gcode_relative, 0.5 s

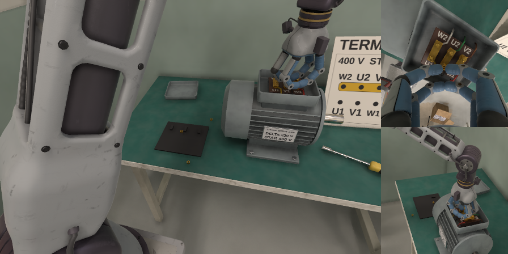R 789 -337 236, 0 0 -100, 50 -86 0, 4, tips 19 -10 131, 18 9 131, -18 6 130, -18 -6 130. Base. Camera 275 -215 535, 70 23 -68, 25 -96 -7

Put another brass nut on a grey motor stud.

G91 G1 X0.7 Y-0.7 Z-2.7 A0.0 B0.0 C0.0 S0.0
